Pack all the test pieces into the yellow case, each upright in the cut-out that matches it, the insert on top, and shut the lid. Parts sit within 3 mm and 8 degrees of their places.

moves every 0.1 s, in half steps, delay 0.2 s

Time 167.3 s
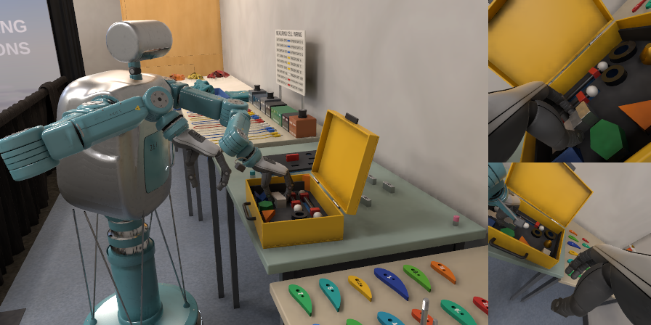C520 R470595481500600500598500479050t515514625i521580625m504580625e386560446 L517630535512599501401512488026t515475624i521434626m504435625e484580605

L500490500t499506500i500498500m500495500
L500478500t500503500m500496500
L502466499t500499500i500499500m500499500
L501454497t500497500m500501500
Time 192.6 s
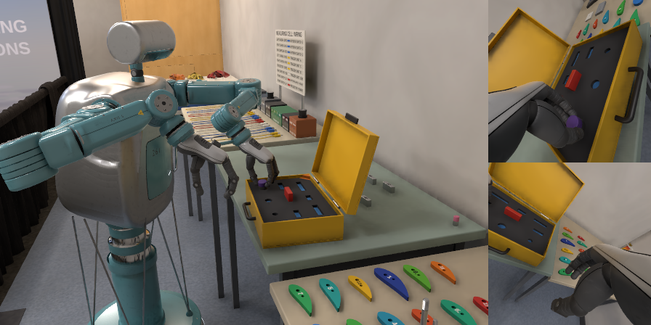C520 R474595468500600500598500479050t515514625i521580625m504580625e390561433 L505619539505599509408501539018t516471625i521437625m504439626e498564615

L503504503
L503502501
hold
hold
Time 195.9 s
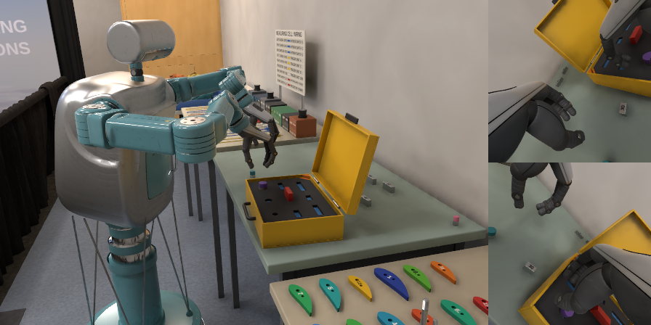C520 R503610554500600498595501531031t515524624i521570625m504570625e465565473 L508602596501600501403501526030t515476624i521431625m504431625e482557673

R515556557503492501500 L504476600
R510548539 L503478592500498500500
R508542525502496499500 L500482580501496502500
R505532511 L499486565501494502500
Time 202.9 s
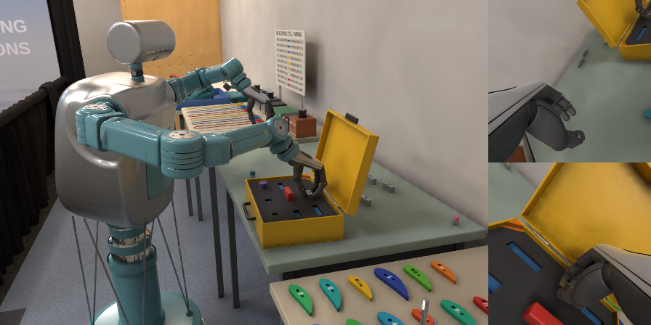C520 R537621519503600502599497515009t515533624i521557625m504558626e459570464 L508594632500600500402500521030t515476624i521431625m504431625e446560698

hold
R500500500t500507498i500495498m500497499
R500502500t500501500i500499500m500499500
Rt500499500i500501500m500501500
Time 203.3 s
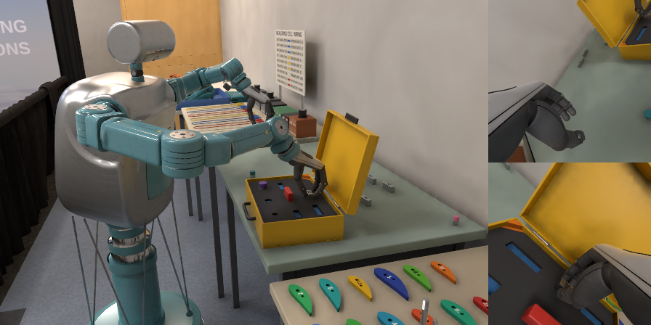C520 R537621519503600502599497515009t515533624i521557625m504557625e459570464 L508594632500600500402500521030t515476624i521431625m504431625e446560698

Rt500499500i500502500m500502500
R500498500t500498500i500502500m500503500
Rt500497500i500503500m500503500
R500494500
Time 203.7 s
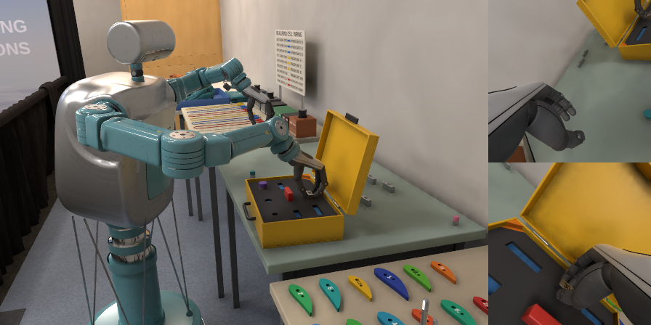C520 R538621519503600502599497515013t515531624i521559626m504559626e459570464 L508594632500600500402500521030t515476624i521431625m504431625e446560698

R500490500i500503500m500503500
R497482499t500501500
R496474500i500502500
R493472499
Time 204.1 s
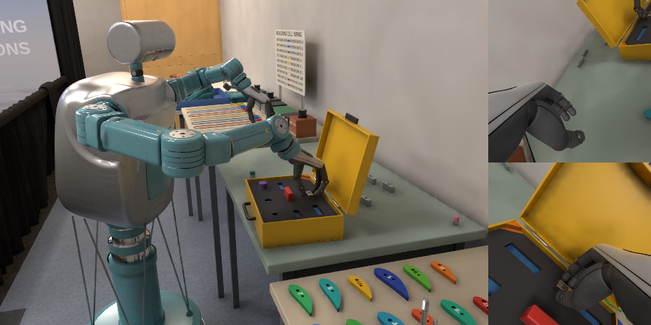C520 R537619519503600502599497515019t515529624i521562626m504563626e459570464 L508594632500600500402500521030t515476624i521431625m504431625e446560698

R490474497498498501500
R490480497m500500499
R494488500500502500500
R496494502
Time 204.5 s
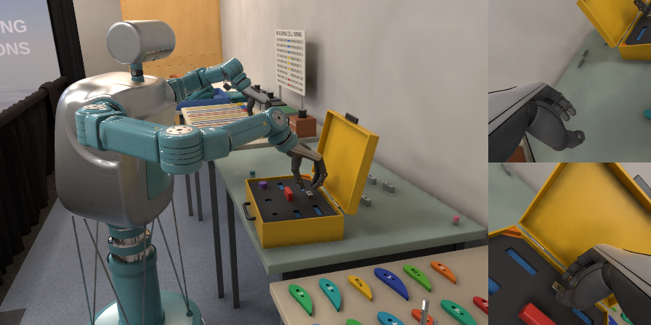C520 R536614519503600501599497516019t515530624i521564626m504564626e459567463 L508594632500600500402500521030t515476624i521431625m504431625e446560698

hold
R500500500
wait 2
R499500507t500494500i500505500m500506500e501492502
R497498514499502498500t500492500i500508500m500509500
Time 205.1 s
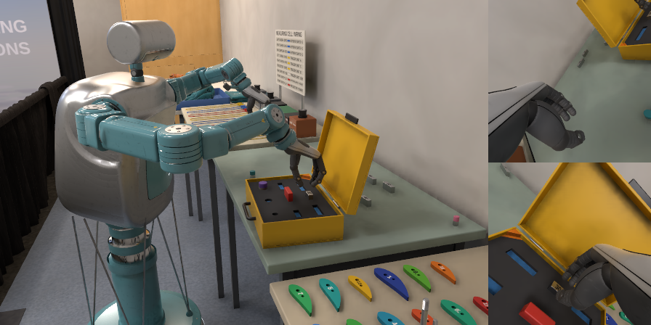C520 R535612519503600501599497515019t515530624i521564626m504564625e458566462 L508594632500600500402500521030t515476624i521431625m504431625e446560698

R494494526501506497500
R488494539501508497500t500496500
R478496552500508500500
R468500563501508502500
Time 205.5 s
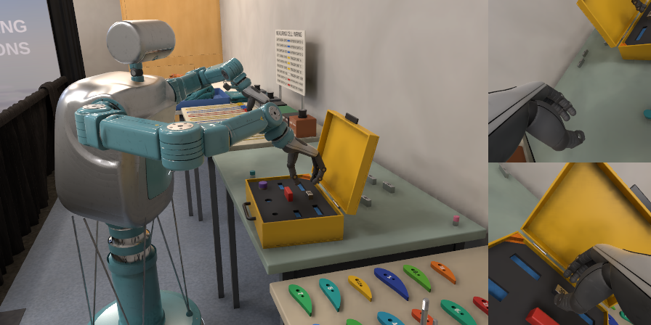C520 R534612523504600501599496512034t515523624i521571626m504572625e459565463 L508594632500600500402500521030t515476624i521431625m504431625e445560698

R460500577499502503500
R456500587495494504500e528492547
R454500593493486505500e529488555
R454500594493482503500e528490558
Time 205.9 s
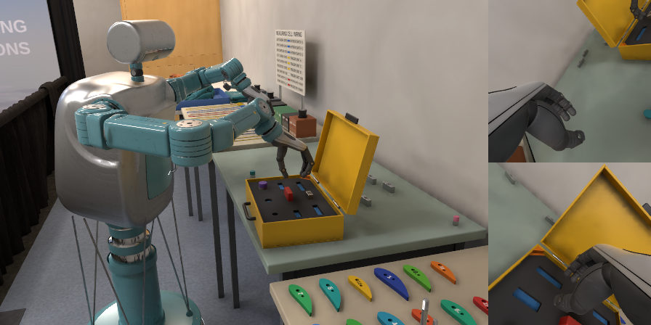C520 R527611537503600501600497509035t515522624i521572626m504572625e463566470 L508594632500600500402500521030t515476624i521431625m504431625e445560698

R457504595494480502500e526496563
R460510597496480502500e524502568
R462514596497482499500e520506565
R459520595499482498500e517510567
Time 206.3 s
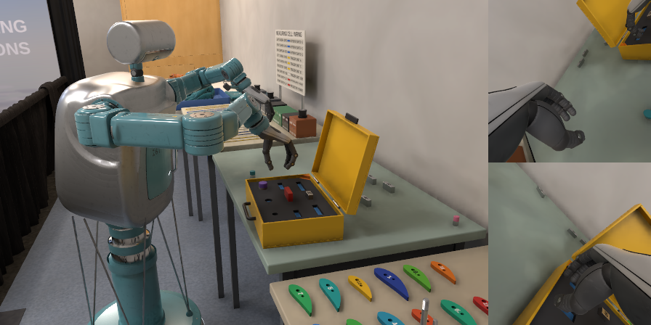C520 R518612557501600496598500522035t515522624i521572626m504572625e469564482 L508594632500600500402500521030t515476624i521431625m504431625e446560698

R459522595500480500500e513512568
R461522594503480501500e510514565
R460522592504480500500
R460520588505480502500
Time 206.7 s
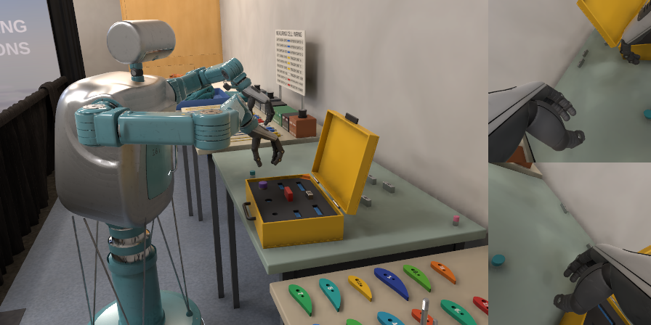C520 R509616578502600495594500535035t515522624i521572626m504572625e473565496 L508594632500600500402500521030t515476624i521431625m504431625e446560698

R463522578505480502500
R469524567503482503500
R476526551503486501500e495528535
R484526535503492501500e493538525
